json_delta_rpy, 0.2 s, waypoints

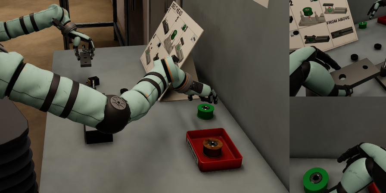R 694 -252 82, 46 34 -82, 60 -80 0, 47, tips 13 -1 105, 13 80 105, 5 37 63. L 510 218 119, -24 -53 -81, -91 42 0, 21, tips 13 -16 104, 13 -63 105, 5 -37 53. Base. Camera -78 -1032 664, 50 73 -47, 82 -57 0

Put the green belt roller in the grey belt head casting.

{"right": {"position": {"x": 1.5, "y": -0.7, "z": -1.7}, "grip": 0.59, "thumb": {"thumb_x": -0.1, "thumb_y": 0.1, "thumb_z": 0.0}, "middle": {"middle_x": 0.0, "middle_y": 0.0, "middle_z": 0.1}}, "left": {"position": {"x": 0.2, "y": 0.1, "z": 0.3}, "grip": 0.07, "thumb": {"thumb_x": 2.5, "thumb_y": -26.0, "thumb_z": -8.0}, "index": {"index_x": 3.0, "index_y": 25.1, "index_z": -8.0}, "middle": {"middle_x": 0.0, "middle_y": -0.1, "middle_z": 0.0}}, "base": {"forward": -0.1, "left": 0.0, "turn_left": 0.0}}
